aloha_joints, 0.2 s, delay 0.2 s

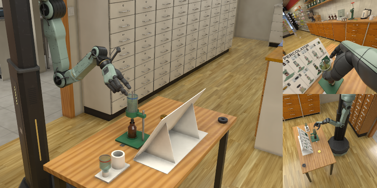R joints 64 0 132 -21 -81 78, 263 -494 283, 52 -47 -71, -68 -73 -1, 42, tips 19 14 149, 20 98 150, 8 52 89, -13 48 79. Torso joints 706. Base. Camera -514 -1782 884, 52 77 -38, 83 -55 2
[1.121, 0.002, 2.305, -0.365, -1.408, 1.354, 0.36, 0.019, 0.014, 0.149, 0.020, 0.098, 0.150, 0.008, 0.052, 0.089, -0.013, 0.048, 0.079, 0.706, 0.000, 0.000, 0.000]

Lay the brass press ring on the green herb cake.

[0.988, -0.095, 2.392, -0.348, -1.385, 1.349, 0.37, 0.019, 0.014, 0.149, 0.020, 0.099, 0.150, 0.008, 0.052, 0.088, -0.013, 0.048, 0.079, 0.706, 0.000, 0.000, 0.000]
